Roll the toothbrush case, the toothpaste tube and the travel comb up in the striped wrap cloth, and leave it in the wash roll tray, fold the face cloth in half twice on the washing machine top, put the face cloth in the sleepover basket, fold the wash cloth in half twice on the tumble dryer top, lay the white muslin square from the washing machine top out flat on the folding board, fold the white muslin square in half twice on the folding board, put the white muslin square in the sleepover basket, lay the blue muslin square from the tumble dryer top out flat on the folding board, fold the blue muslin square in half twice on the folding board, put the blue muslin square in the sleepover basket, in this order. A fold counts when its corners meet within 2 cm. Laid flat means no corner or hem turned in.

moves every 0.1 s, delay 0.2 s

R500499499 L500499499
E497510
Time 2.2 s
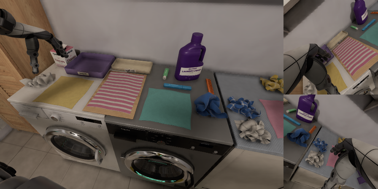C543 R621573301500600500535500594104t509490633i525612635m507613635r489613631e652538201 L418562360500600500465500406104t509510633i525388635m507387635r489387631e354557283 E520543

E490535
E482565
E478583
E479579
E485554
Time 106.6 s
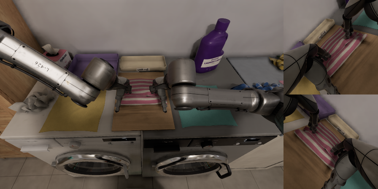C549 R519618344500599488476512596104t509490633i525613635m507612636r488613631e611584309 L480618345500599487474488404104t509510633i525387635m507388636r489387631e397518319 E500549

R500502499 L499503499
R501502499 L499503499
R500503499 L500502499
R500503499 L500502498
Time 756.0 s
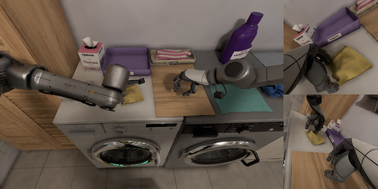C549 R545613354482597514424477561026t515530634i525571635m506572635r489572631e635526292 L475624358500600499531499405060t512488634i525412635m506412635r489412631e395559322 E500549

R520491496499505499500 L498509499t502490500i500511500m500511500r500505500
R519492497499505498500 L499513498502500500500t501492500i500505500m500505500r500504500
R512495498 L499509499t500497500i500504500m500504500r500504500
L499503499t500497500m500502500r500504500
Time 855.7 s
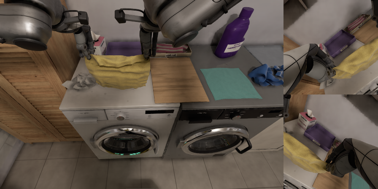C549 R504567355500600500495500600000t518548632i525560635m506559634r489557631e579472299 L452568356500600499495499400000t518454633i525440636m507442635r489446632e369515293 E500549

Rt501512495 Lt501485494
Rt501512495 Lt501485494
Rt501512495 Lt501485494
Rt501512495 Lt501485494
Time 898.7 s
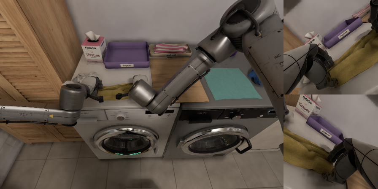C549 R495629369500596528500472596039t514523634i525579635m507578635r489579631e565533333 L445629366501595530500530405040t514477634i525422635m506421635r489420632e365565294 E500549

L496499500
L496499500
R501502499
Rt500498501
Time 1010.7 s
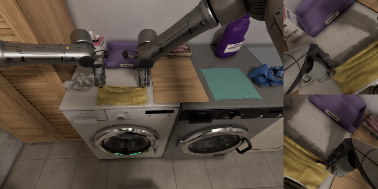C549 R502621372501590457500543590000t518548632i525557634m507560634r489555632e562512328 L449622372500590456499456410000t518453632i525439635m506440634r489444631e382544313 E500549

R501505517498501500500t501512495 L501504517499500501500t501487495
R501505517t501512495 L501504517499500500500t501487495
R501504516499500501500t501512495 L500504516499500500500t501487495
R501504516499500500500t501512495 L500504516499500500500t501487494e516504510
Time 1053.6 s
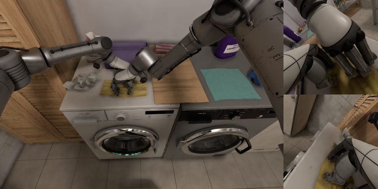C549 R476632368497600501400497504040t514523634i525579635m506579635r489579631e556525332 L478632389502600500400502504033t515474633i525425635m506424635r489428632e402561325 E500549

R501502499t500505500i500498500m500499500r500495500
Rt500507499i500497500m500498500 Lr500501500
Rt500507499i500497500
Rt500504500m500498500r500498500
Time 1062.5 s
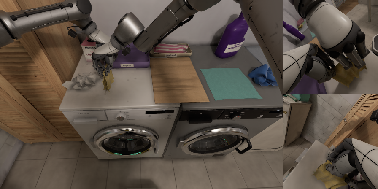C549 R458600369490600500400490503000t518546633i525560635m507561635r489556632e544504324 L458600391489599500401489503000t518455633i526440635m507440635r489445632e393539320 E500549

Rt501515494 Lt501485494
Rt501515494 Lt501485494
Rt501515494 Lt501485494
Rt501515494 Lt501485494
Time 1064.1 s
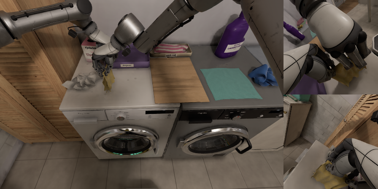C549 R458600369489599500401489503000t518546633i525560635m507561635r489556632e545504324 L459600391489599500401489503000t518455633i526440635m507440635r489445632e393539321 E500549

R519515500500500508500t501514494 L518514500500500508500t501485494
R520512499501500507500t501514494 L519511499500500506500t501485494
R520509498501500506500t501514494 L520508498501500505500t501485494
R521507498500500505500t501514494 L521506498501500505500t501485494i497511496
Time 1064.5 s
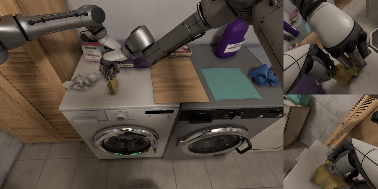C549 R464607369479598501402479503000t518546633i525560635m507561635r489556632e558515329 L465607391479598500402479503000t518455633i526440635m507440635r489445632e399540324 E500549

R522507499500500505500t501514494 L522507498501500505500t501485494
R522509499500500505500t501514494 L522508499501500504500t501485494
R521509499500500504500t501514494 L522508499501500504500t501485494
R521509499499500504500t501514494 L521508499500500504500t501485494
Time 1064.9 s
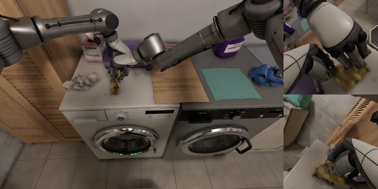C549 R472610369471596502404471503000t518546633i525560635m507561635r489556632e572523330 L473610391472596501404472503000t518455633i525440635m507440635r489445632e406541327 E500549

R520509498500500504500t501514494 L521509499500500504500t501485494e527502508
R520510498500500504500t501514494e518516498 L521509499501500504500t501485494
R520510498500500504500t501514494e518515497 L520509499501500504500t501485494
R520509499500500504500t501514494e517516497 L519509499501500504500t501485494
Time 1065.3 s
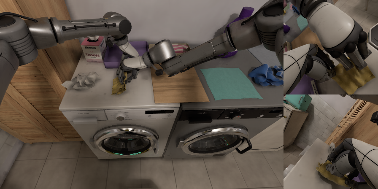C549 R480614369466594502406466502000t518546633i525560635m507561635r489556632e583530329 L482614391466594500406466503000t518455633i524440635m507440635r489445632e415541330 E500549

R519512499500500504500t501514494e515519497 L519511499501501504500t501485494
R519512499500500504500t501514494e515517496 L518511500501501504500t501485494
R518512498500500504500t501514494e513516496 L518512499500500504500t501485494
R518512498500500504500t501514494 L518511498500500503500t501485494
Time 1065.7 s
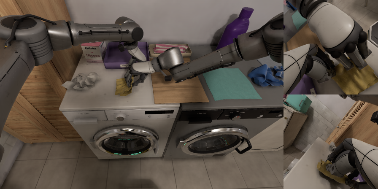C549 R488620370460592502408460502000t518546632i525560635m507560635r489556632e591537327 L490620391460592501408460503000t518455633i524440635m507440635r489445632e425543333 E500549

R518512498t501514494 L518511498501500502500t501485494
R518511498500500501500t501514494 L517511498t501485494
R516510498t501514494 L516510499t501485494
R510506499t501514494 L510506499t501485494
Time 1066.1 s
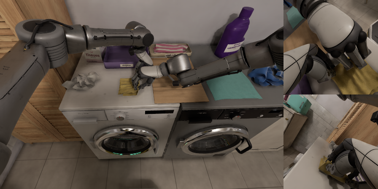C549 R496624369456590502410456502000t518546632i525560635m507560635r489556632e597543325 L497624391457590501410457503000t518455633i524440635m507440635r489445632e434546334 E500549

Rt501514494 Lt501485494
R499500498t501514494 Lt501485494i498512496
Rt501514494 Lt501485494
Rt501514494 Lt501485494
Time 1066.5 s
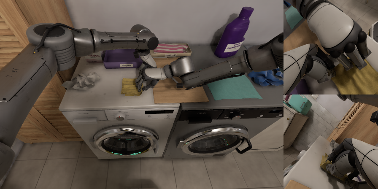C549 R500627369456590502410455502000t518546632i525560635m507560635r489556632e600544324 L501627391457590501410457503000t518455633i524440635m507440635r489445632e439548334 E500549

R499497498t501514494 L498497499t501484494m500505498
R492487498500500497500t501514494 L491487498500499498500t501484494
R484476498500499495500t501514494 L483476497500499496500t501484494
R479469497500498494500t501514494 L478470497500499494500t501484494m499506498r500501500
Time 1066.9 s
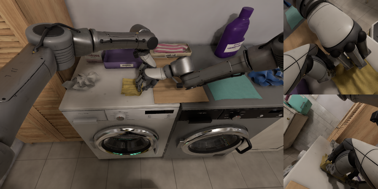C549 R500626369456590502410456503000t518546632i525560635m507560635r489556632e600544324 L500626391457590501410457502000t518455633i524440636m507440635r489445632e438548334 E500549

R479469497500498493500t501514494 L478470497499498494500t501484494i498512495
R483469496500496493500t501514494 L480470496499496494500t501484494
R486468496500493493500t501514494 L481470495500494494500t501483493i498513495e472486494
R488467495500491493500t501514494 L482469494500491493500t501483493e470485492
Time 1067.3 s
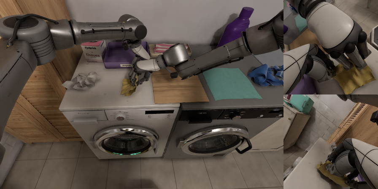C549 R492614369464593501407464500000t518546632i525560635m507560635r489556632e593531326 L493615390464593500407464500000t518455633i524440636m506441635r489446632e427543333 E500549

R490469493500490493500t501514494 L483469492500490493500t501483493e471487491
R494477492500489494500t501514494 L485476491500489494500t501483493e476488492
R498486492501487496500t501514494 L489484489500488496500t501483493m500506497e479492492
R503494492501487498500t501514494e491503503 L493491488500487498500t501483493e484494493
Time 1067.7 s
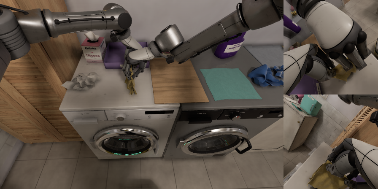C549 R488602367474596497404474487000t518546632i525560635m507560635r489556632e581514326 L486603388473596497404473488000t518455633i524440636m506441635r489446632e413536329 E500549

R505498491500487499500t501514494e498511504 L495497487500487499500t501483493e486495494
R506499492500488499500t501514494e498513505 L496498486500487499500t501483493
R504497491500487499500t501514494e494508504 L496497486500487499500t501483493
R504498490500487499500t501514494e494510505 L495498485500487499500t501483493
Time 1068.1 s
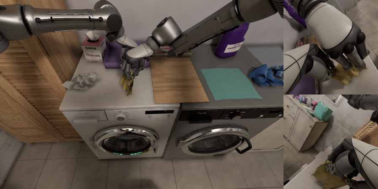C549 R489600363478597493408477469000t518546632i525560635m507560635r489556631e576512326 L483600383477597493408476470000t518455633i524440636m506441635r489446632e404532325 E500549

R503498490500487499500t501514494e495512505 L496498486500487499500t501483493
R504499491500487499500t501514494 L496498486500487499500t501483493
R504499492500487499500t501514494 L497499486500487499500t501483493
R504498491500487499500t501514495 L496498486500487499500t501483493
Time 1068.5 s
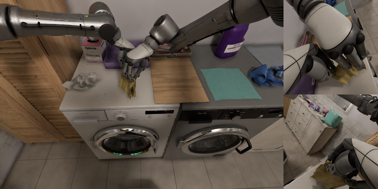C549 R491599360481598490415478452000t518546632i525560635m507560635r489555631e576514327 L481599377480597489415478453000t518455633i524440636m506441635r489446632e398529322 E500549

R504498490500487499500t501514495e491507504 L496498486500488499500t501483493
R504498490500487499500t501514494e494511504 L496498487501488499500t501483493
R504499491500487499500t501514494i498490496e492511504 L496499486501487499500t501483493
R503500491500487499500t501514494 L497499485500487500500t501483493
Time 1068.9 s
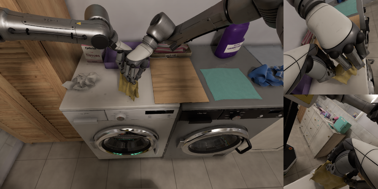C549 R493599356484598487426479436000t518546633i525560635m507560635r489555631e573516328 L479599372484598486425479438000t518455633i524440636m506441635r489446632e393528319 E500549

R502500491499487500500t501514494 L498500483499487500500t501483493
R502500491499487500500t501514494 L498500483499487500500t501483493
R502501491499487500500t501514494 L498501483499487501500t501483493
R502501492499487500500t501514494 L499501482499487501500t501483493
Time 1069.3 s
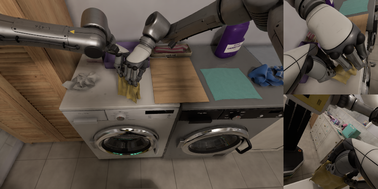C549 R494599353487598484439479424000t518546633i525560635m507560635r489555631e570518329 L478599366488598483438479424000t518455633i524440636m506441635r489446632e389527317 E500549

R502501492499487500500t501514494 L499501482499487501500t501483493
R502501491499487500500t501514494 L499501483499487501500t501483493e500498500
R502500491499487500500t501514494 L499501483499487501500t501483493e500497500
R502500491499487500500t501514494 L499500483499488500500t501483493
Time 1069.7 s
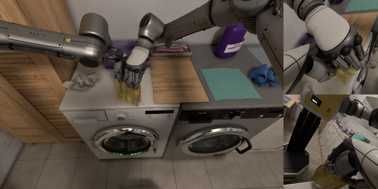C549 R495600349490598481455478413000t518547632i525560635m507560635r489555631e565520330 L477600358491598480454478414000t518455633i524440636m506441635r489446632e387527315 E500549

R502501491499487500500t501514494 L499501483499488500500t501483493
R502501491499487500500t501514494 L498501483499487501500t501483493
R502501492499487500500t501514494 L498501482499487501500t501483493
R502500491499487500500t501514494 L499500483499487501500t501483493
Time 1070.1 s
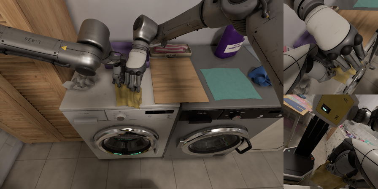C549 R495600346494597478472477407000t518547632i525560635m507560635r489555631e560521331 L476600352495597478471477407000t518455633i524440636m506441635r489446632e387526315 E500549

R502500491499487500500t501514494 L499500483499487501500t501483493
R503501491500487500500t501514494 L499501482499487501500t501483493
R502503491499488500500t501514494 L499503483498488501500t501483493
R502513491498493500500t501514494e488511502 L500513486497492501500t501484493
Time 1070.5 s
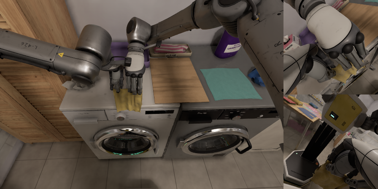C549 R496601343498597475491475404000t518547632i525560635m507560635r489555631e555522331 L475601345499597476490476403000t518455633i524440636m506441635r489446632e387527315 E500549

R501525492496497500500t501514494 L501525490496497501500t501484493
R501532493495499500500t501514494 L501532492495500501500t501484493e505519507
R501530494496500500500t501514494 L501530493495500500500t501484494e502518505
R502518495498500500500t501514494 L500518495t501483494e499512502
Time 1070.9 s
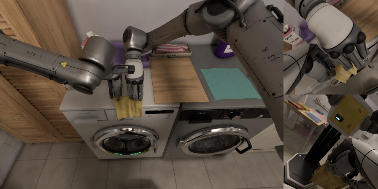C549 R496608339500596471500471404000t518547632i525560635m507560635r489556631e551526332 L475608340500596471500471404000t518455633i524440636m506441635r489446632e388530317 E500549

R502506496t501514494 L500506496t501483494
Rt501514494 Lt501483493r500501500
Rt501514494 Lt501483493
Rt501514494 Lt501483493i498514495
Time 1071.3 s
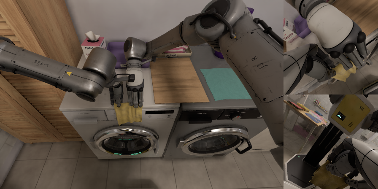C549 R496615338500595468500468405000t518547632i525560635m507560635r489556631e550533333 L475615338501595468500468405000t518454633i524440636m506441635r489446632e389535318 E500549

Rt501514494 Lt501483493
Rt501514494 Lt501483493
Rt501514494 Lt501483493m500507497
Rt501514494 Lt502483493
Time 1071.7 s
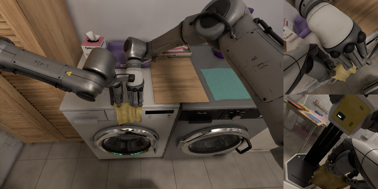C549 R496615338500595468500468405000t518547632i525560635m507560635r489556632e550533333 L475615338501595468500468405000t518455633i525440636m506441635r489447632e389535318 E500549

R501500501t501514494 L501500501t502483493
R502504506499500500500t501514494 L501505506t502483493
R502508511t501514494 L501509511499500500500t502483493
R502511512499500500500t501514494 L501511514t502483493
R502511512499500500500t501514494 L501510514499500501500t502483493
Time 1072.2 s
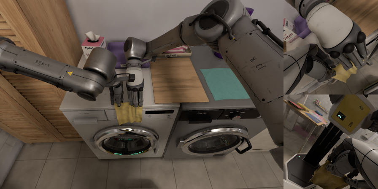C549 R496616339500595468500468405000t518547632i525560635m507560635r489556632e549535333 L475616339501595468500468405000t518455634i525440636m507441635r489447632e389536318 E500549

R501510512499500500500t501514494 L501510513499500501500t502483493
R501508510t501514494 L502509511t502483493
R501504505500500500500t501514494 L501505506t502483493
Rt501514494 L501501501500500500500t502483493
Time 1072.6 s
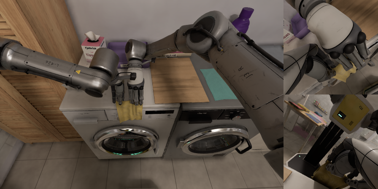C549 R497620345500594466500466406000t518547632i525560635m507560635r489556632e546543333 L476621345500594466500466406000t518455634i525440636m507441635r489447632e391539319 E500549

R501499498t501514494 Lt502483493
Rt501514494 L501499499t502483493
Rt501514494 Lt502483493
Rt501514494 Lt502483493 B502500500
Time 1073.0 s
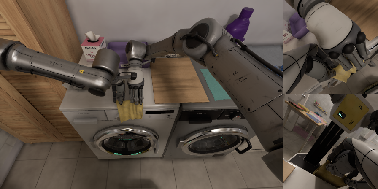C549 R497622346500594465500465406000t518547632i525560635m507560635r489556631e544546333 L476622347500594465500465406000t518455634i525440636m507441635r489447632e392540320 E500549

Rt501514494 Lt502483493 B509500500
Rt501514494 Lt502483493 B519500500
Rt501514494 Lt502483493 B529500500
Rt501514494 L500501502500500500500t502483493 B537500500
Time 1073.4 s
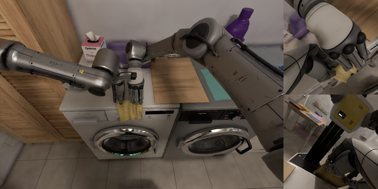C548 R497622347500594466500466406000t518547632i525560635m507560635r489556631e544546334 L476622347500594466500466406000t518455634i525440636m507441635r489447632e392540321 E500549

Rt501514494 Lt502483493 B542500500
Rt501514494 L501499499t502483493 B543500500
Rt501514494 Lt502483493 B540500500
Rt501514494 Lt502483493 B533500500
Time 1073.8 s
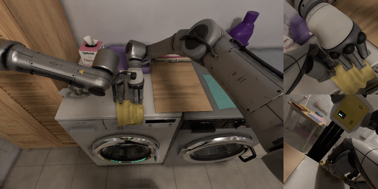C549 R497622347500594465500465406000t518547632i525560635m507560635r489556631e544546333 L476622347500594466500466406000t518455634i525440636m507441635r489447632e392540320 E500549

Rt501514494 Lt502483493 B524500500
Rt501514494 Lt502483493 B513500500
Rt501514494 Lt502483493
Rt501514494 Lt502483493
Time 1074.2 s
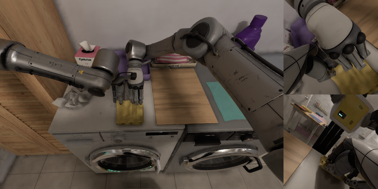C549 R497622346500594465500465406000t518547632i525560635m507560635r489556631e545545332 L476622346500594466500466406000t518455634i525440636m507441635r489447632e392540319 E500549

Rt501514494 Lt502483493
Rt501514494 Lt502483493
Rt501514494 Lt502483493
R501500499500500501500t501514494 Lt502483493
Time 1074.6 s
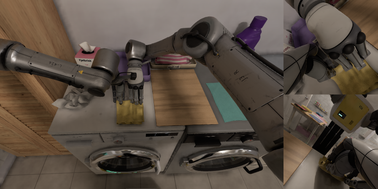C549 R497621346500594466500466406000t518547632i525560635m507560635r489556631e545545333 L476622347500594466500466406000t518455634i525440636m507441635r489447632e392540320 E500549

Rt501514494 Lt502483493
R502498498t501514494 Lt502483493
Rt501514494 Lt502483493
Rt501514494 Lt502483493
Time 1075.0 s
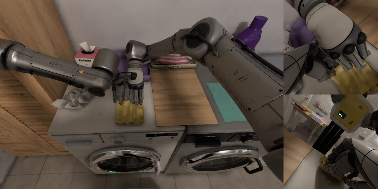C549 R497622346499594466500466406000t518547632i525560635m507560635r489556631e545545333 L476622347500594466500466406000t518455634i525440636m507441635r489447632e392540320 E500549

R501500499t501514494 L501500500t502483493
R501502502502500500500t501514494 L501503503499500500500t502483493
R501505505504500500500t501514494e498509499 L501505506497500500500t502483493
R501507506505500500500t501514494e499512500 L501506507497500500500t502483493
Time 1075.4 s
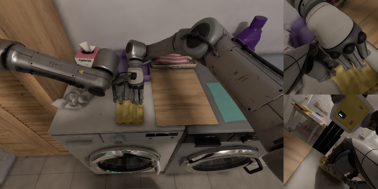C549 R497622346499594466500466406000t518547632i525560635m507560635r489556631e545546333 L476622347500594466500466406000t518455634i525440636m507441635r489447632e392540320 E500549

R501507506505500500500t501514494e499512500 L502507507497500500500t502483493
R501507506505500500500t501514494 L501507507t502483493
R501506507505500500500t501514494 L501506508498500500500t502483493
R500506506506500500500t501514494 L501506507498500500500t502483493
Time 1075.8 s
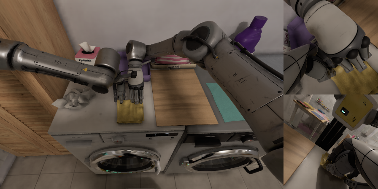C549 R497625350500596471500471404000t518547632i525560635m507560635r489556631e545548333 L476625350500592462500462408000t518455634i525440636m507441635r489447632e393541321 E500549

R501506505506500500500t501514494 L501506506t502483493
Rt501514494 Lt502483493
R501500500t501514494 Lt502483493
Rt501514494 Lt502483493
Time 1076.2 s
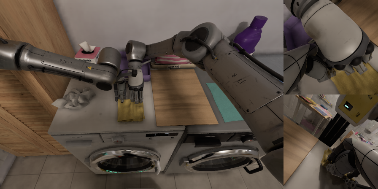C549 R497628353500598479500479402000t518547632i525560635m507560635r489555631e545549333 L476628353501591459500459409000t518455634i525440636m507441635r489447632e395543322 E500549

Rt501514494 L500499499t502483493
Rt501514494 Lt502483493
Rt501514494 Lt502483493
Rt501512496i498491497 Lt501485494i498512495m499506497r500499500
R502498498501500500500t500504499i499495499m500498499r500503500 L501498499502500501500t500492497i499507497m499504498r500497500
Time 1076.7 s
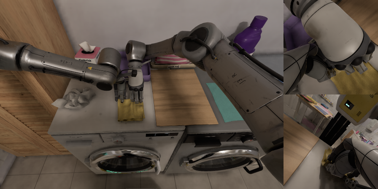C549 R496628354500598480500480402000t518547632i525560635m507560635r489555631e544549333 L476628354501591459500459409000t518455634i525440636m507441635r489447632e395543322 E500549

R502497498t498493501i500503500m500503500r500508500 L500497500503500501500t499503500i500499499m500498500r500492500
R502497498501500500500t499492501i500503500r500505500 L500497500503500500500t499507501i500497500m500497500r500492500
R502497498501500501500t498491501i500504500m500504500r500506500 L500498500503500500500i500497500m500497500r500493500
R502497499502500501500t499494501i500503501 L501498500503500500500t499505501i500497500m500497500
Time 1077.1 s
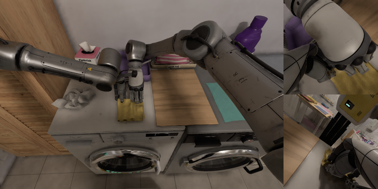C549 R497628353500598481500481402002t517543633i525561635m507561635r489561631e545548333 L476628354500592462500462408000t517457634i525440635m506440635r489442631e395543322 E500549

R502497499t499496500i500503500m500504500r500505500 L501497500503500500500t499503500i500497500m500497500r500496500
R501496499501500500500i500503500 L501496500503500500500
R501495499502500500500t500497500i500503500m500503500r500504500 L501495500503500500500t500502500i500498500m500498500r500497500
R501495500i500503500m500502500 L501495499502500500500t500502500i500498500m500498500
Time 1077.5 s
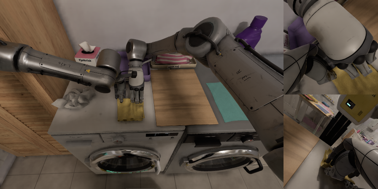C549 R497627354499598482500482402014t516535634i525565635m507566635r489566631e546546333 L476627355500594466500466406011t516463634i525436636m506436635r489436631e394543321 E500549

R502492500502500500500t499496500i500504500m500503500r500504500 L500492499503500500500t500503500i500497500m500497500r500497500
R502487500503500500500m500503500 L499487500505500500500
R503481499503500500500t499497500i500503500m500503500r500503500 L499480499507500500500t500502500i500498500m500498500r500498500
R504475498504500500500t499495500i500505500m500506500r500505500 L499475498508500500500t499505500i500495500m500495500r500495500
